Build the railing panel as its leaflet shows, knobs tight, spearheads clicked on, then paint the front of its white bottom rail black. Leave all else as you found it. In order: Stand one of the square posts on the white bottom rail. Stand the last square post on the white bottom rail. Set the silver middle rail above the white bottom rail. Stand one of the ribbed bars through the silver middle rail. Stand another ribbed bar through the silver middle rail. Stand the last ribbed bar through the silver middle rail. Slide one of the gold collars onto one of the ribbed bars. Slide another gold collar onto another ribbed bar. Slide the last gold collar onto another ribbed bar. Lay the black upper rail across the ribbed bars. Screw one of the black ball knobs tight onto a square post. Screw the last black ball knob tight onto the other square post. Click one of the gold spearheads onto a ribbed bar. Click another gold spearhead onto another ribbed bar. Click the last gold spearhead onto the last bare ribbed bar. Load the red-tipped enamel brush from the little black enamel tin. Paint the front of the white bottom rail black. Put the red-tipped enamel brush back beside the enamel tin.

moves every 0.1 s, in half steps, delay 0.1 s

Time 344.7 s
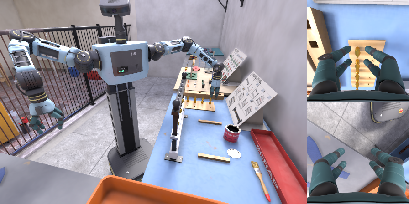C529 R383599384500600501593500536059t519462631i519537631m481537631r481463631e343517442 L617632518500600500473500404030t518523631i519477631m481477631r481523631e562539555

hold
hold
L499498502
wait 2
L499516502
L501534503
L501552503
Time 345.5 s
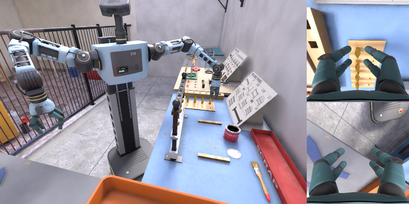C529 R383599384500600501593500536059t519462631i519537631m481537631r481463631e343517442 L618632518500600500473500404030t518523631i519477631m481477631r481523631e562539555

L501558503
L499556502
L498550499501498498500
L497534501
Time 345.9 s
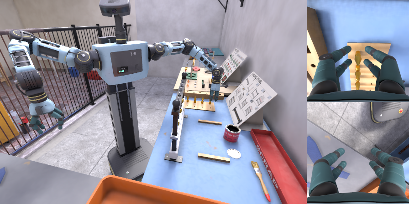C529 R383599384500600501593500536059t519462631i519537631m481537631r481463631e343517442 L618639518500600500473500404030t518523631i519477631m481477631r481523631e564543552

hold
hold
hold
hold
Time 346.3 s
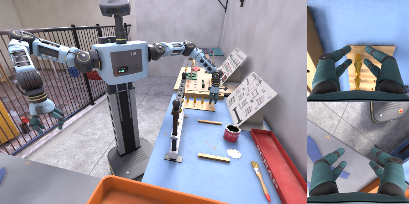C529 R383599384500600501593500536059t519462631i519537631m481537631r481463631e343517442 L618645518500600500474500403030t518523631i519477631m481477631r481523631e565545551

Lt500495500i500505500m500505500r500495500
hold
Lt500495500i500505500m500505500r500495500
Lt500495500i500505500m500505500r500495500
Lt500495500i500505500m500505500r500495500
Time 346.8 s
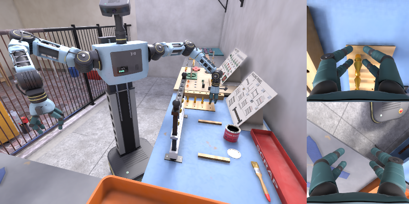C529 R383599384500600501593500536059t519462631i519537631m481537631r481463631e343517442 L618645518500600500474500403021t518519631i519482631m481481631r481518631e565545551

Lt500495500i500505500m500505500r500495500
Lt500495500i500505500m500505500r500495500
Lt500495500i500505500m500505500r500495500
Lt500495500i500505500m500505500r500499500
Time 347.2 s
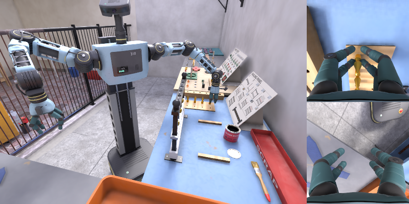C529 R383599384500600501593500536059t519462631i519537631m481537631r481463631e343517442 L618645518500600500474500403009t518512631i519487631m481487631r481513631e565545551

Lt500495500i500505500m500500499
Lt500495500i500505500m500500499r500500499
Lt500499499i500502499m500504498r500496498
Lt500497498i500505497m500510497r500491497
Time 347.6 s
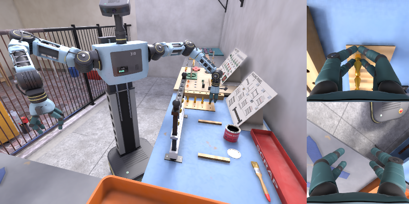C529 R383599384500600501593500536059t519462631i519537631m481537631r481463631e343517442 L618645518500600500474500403000t518506631i519492631m481487631r481513631e565545551

hold
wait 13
L500488500
L500476500
L499460502
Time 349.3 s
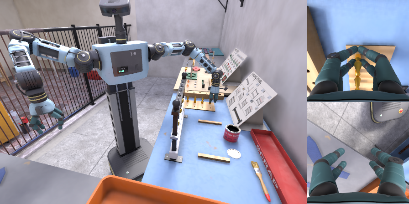C529 R383599384500600501593500536059t519462631i519537631m481537631r481463631e343517442 L618644518500600500474500403000t518506630i519493630m481489631r481512631e565545551

L497450501
L497450501
L497458501
L499472502
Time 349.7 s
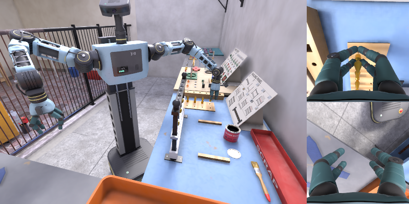C529 R383599384500600501593500536059t519462631i519537631m481537631r481463631e343517442 L618637518501600500474500403000t518506630i519493630m481489631r481512631e563542553

hold
hold
hold
hold
L496482498
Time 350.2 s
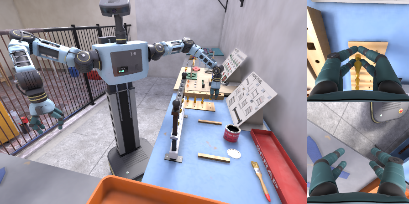C529 R383599384500600501593500536059t519462631i519537631m481537631r481463631e343517442 L618635518500600500474500403000t518506630i519493630m481489631r481512631e563540554

L494464495
L483444481e487484518
L470434461e488482516
L451432436
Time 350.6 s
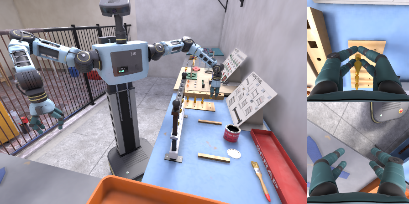C529 R383599384500600501593500536059t519462631i519537631m481537631r481463631e343517442 L617631517500600500474500403000t518506630i519493630m481489631r481512631e562538555

L433434413
L421436396
L415436386
L411436384
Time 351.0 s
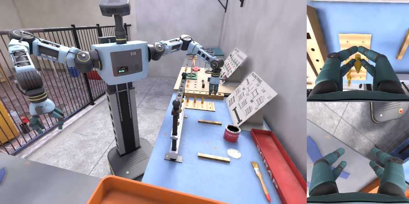C529 R383599384500600501593500536059t519462631i519537631m481537631r481463631e343517442 L609621506501600500474501403000t518506630i519493630m481489631r481512631e560536557

L409434383
L409434383
L412434383
L412436383
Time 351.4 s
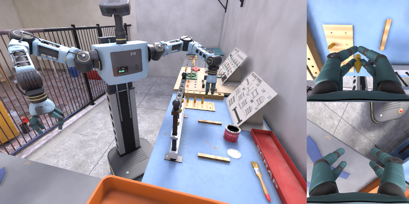C529 R383599384500600501593500536059t519462631i519537631m481537631r481463631e343517442 L595611488501600501474501403000t518506630i519493630m481489631r481512631e562538554

L412436383
L410436382
L410434382499500502500
L409434383e530558377
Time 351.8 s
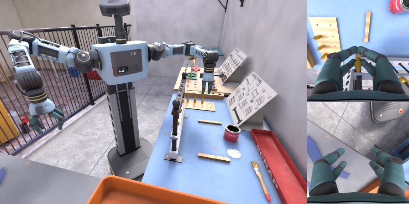C529 R383599384500600501593500536059t519462631i519537631m481537631r481463631e343517442 L582601469501600501474501403000t518506630i519493630m481489631r481512631e568548544

L409434383e523544365
L409434383e515518357
L409434383e508492358
L410434382e500466360
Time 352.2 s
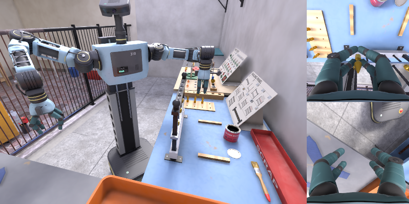C529 R383599384500600501593500536059t519462631i519537631m481537631r481463631e343517443 L568591451500600501474501403000t518506630i519493630m481489631r481512631e572556524

L409434383e490444362
L411434384e483426370
L411434384e468416376
L411434384e455404381
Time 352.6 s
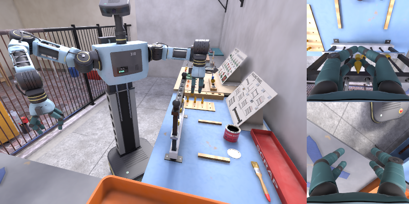C529 R383599384500600501593500536059t519462631i519537631m481537631r481463631e343517443 L554581432500600501474501403000t518506630i519493630m481489631r481512631e571549502

L412436387e442402386
L417438391e433420395
L426442400
L438454417
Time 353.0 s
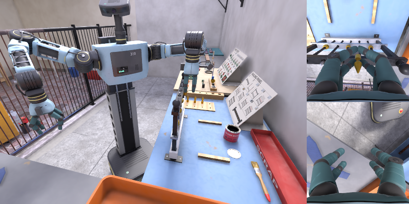C529 R383600384500600501593500536059t519462631i519537631m481537631r481463631e343517443 L540571414500600502474502404000t518506630i519493630m481489631r481512631e564535484

L451470436
L469494458
L483510476
L492516489
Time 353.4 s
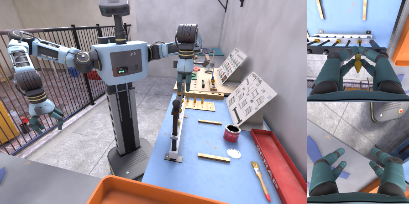C529 R383600384500600501593500536059t519462631i519537631m481537631r481463631e343517443 L532565403500600502474502403000t518506630i519493630m481489631r481512631e554530472

hold
hold
hold
L500500504
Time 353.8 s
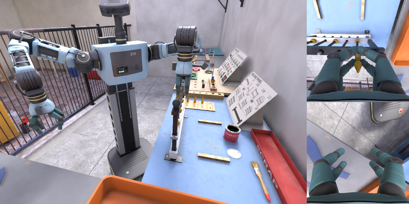C529 R383599384500600501593500536059t519462631i519537631m481537631r481463631e343517443 L531567400500600501474501403000t518506630i519493630m481489631r481512631e553531471

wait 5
L503498504
L502498505
hold
L502498505
hold
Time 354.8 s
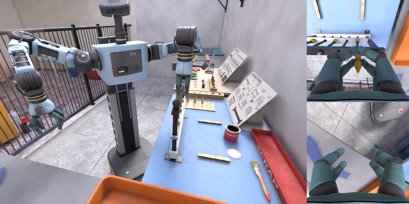C529 R383600384500600501593499536059t519462631i519537631m481537631r481463631e343517443 L531568401500600500474501403000t518506630i519493630m481489631r481512631e554531471

hold
L502508505498502499500t500495498i500509496m500513495r500487495
L503516508t500491495i500515492m500519491r500481491
L503526508t500490495i500517491m500520490r500479490
L502532505t500490495m500520490
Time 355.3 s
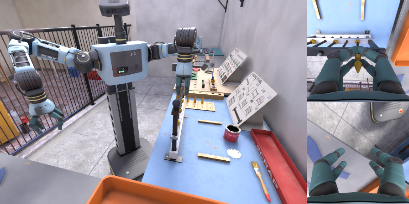C529 R383600384500600501593499536059t519462631i519537631m481537631r481463631e343517443 L531569401501600500473500404000t518505630i519494630m481490631r481511631e554531472

L500534504r500480490
L501532503
L501522503
hold
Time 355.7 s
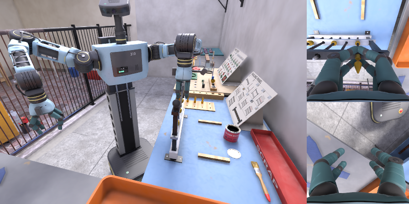C529 R383599384500600501593499536059t519462631i519537631m481537631r481463631e343517443 L531574401501600500473500404000t518505630i519494630m481490631r481511631e555533473

hold
L504512502500500500500
hold
hold
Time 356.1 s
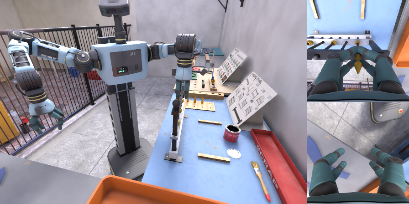C529 R383600384500600501593499536059t519462631i519537631m481537631r481463631e343517443 L531574401500600499473499404000t518505630i519494630m481490631r481511631e555534473

hold
Li500516492m500519491
Lt500497497i500508495m500512494r500487494
Lt500508501i500494500m500498499r500501499
Lt500516501i500484501m500489500r500510500
Lt500515502i500484502m500487501r500512501
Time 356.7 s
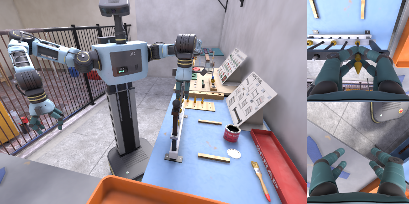C529 R383600384500600501593499536059t519462631i519537631m481537631r481463631e343517443 L531574401500600499473499404001t518509630i519492629m481489630r481512630e556534473

Lm500487501r500512501
Lr500507501
Li500497500m500498500r500502500
L500494504m500501500r500499500
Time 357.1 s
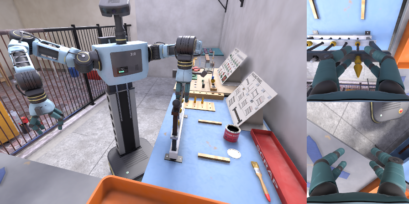C529 R383599384500600501593499536059t519462631i519537631m481537631r481463631e343517443 L531575401500600500473500404027t518522631i519479631m481476631r481524631e556534473

L501482503
L501462503
L501434503
L500416504e484454497
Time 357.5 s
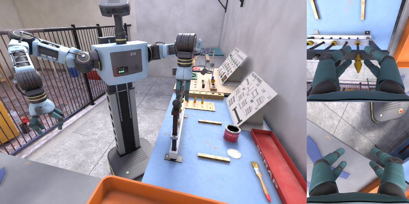C529 R383599384500600501593499536059t519462631i519537631m481537631r481463631e343517443 L531572401500600500473500404029t518522631i519477631m481477631r481523631e555533473

L506418512e488448506
L511434523e499452517
L524468543e521478535
L537500562
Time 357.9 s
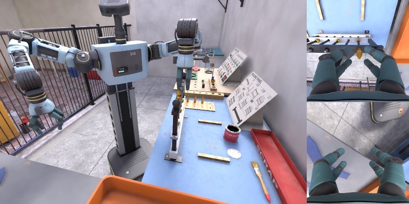C529 R383600384500600501593499536059t519462631i519537631m481537631r481463631e343516443 L532560403500600499473499404029t518522631i519477631m481477631r481523631e554526473

L552530587
L561550605
L569564620
L573570626
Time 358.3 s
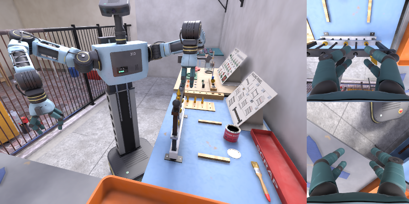C529 R383599384500600501593499536059t519462631i519537631m481537631r481463631e343517443 L540564415501600499473499404029t518522631i519477631m481477631r481523631e562528484

L576572629
L575572631
L575572631
L575572631
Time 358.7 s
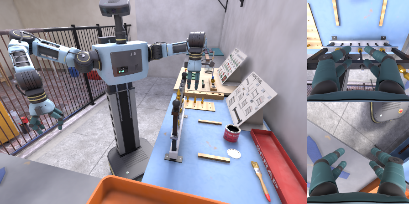C529 R383599384500600501593499536059t519462631i519537631m481537631r481463631e343517443 L551575434500600498473499404029t518522631i519477631m481477631r481523631e571535505

L575572631
L575574631
L575574631
L575572631
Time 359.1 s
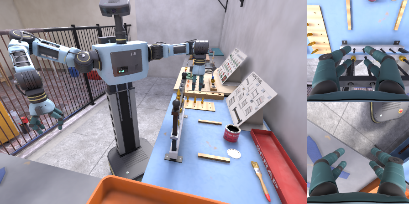C529 R383599384500600501593499536059t519462631i519537631m481537631r481463631e343517443 L562585452500600499473499404029t518522631i519477631m481477631r481523631e572541528

L575572631
L573570630
L574570628
L574570628503500499500
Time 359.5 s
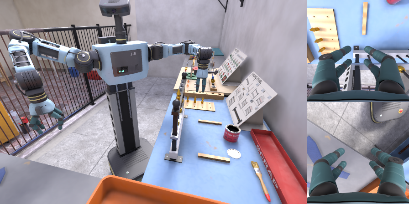C529 R383599384500600501593499536059t519462631i519537631m481537631r481463631e343517443 L575598474500600499473499404029t518522631i519477631m481477631r481523631e566544548

L574572628e443502581
L575570631e446500572
L573572630e449500560
L573570630e456500550
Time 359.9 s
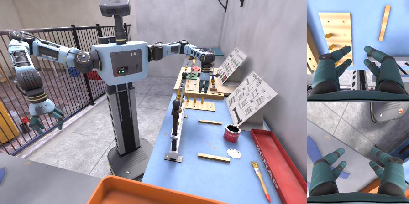C529 R383599384500600501593499536059t519462631i519537631m481537631r481463631e343517443 L587609494499600500473499404029t518522631i519477631m481477631r481523631e557545562

L572570628
L570568622
L562568607
L550566586
